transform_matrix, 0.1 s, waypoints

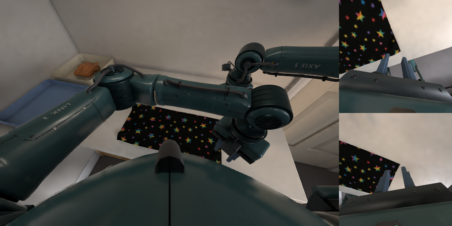R 424 -207 869, -1 2 -100, 36 -93 -2, 33. L 252 -165 875, 1 1 -100, -75 -66 -1, 34. Base. Head 0 52. Camera 105 0 1251, 62 0 -78, 0 -100 0
right matrix: 0.933 0.359 -0.009 0.424 0.359 -0.933 0.018 -0.207 -0.002 -0.020 -1.000 0.869; gripper: 0.033
left matrix: 0.660 -0.751 0.009 0.252 -0.751 -0.660 0.011 -0.165 -0.002 -0.014 -1.000 0.875; gripper: 0.034
base: 0.000 0.000 0.000
head: 0.001 0.900

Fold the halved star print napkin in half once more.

right matrix: 0.931 0.366 0.003 0.424 0.366 -0.931 0.001 -0.209 0.003 0.000 -1.000 0.846
left matrix: 0.653 -0.757 0.004 0.250 -0.757 -0.653 0.001 -0.170 0.002 -0.003 -1.000 0.850
head: 0.003 0.898
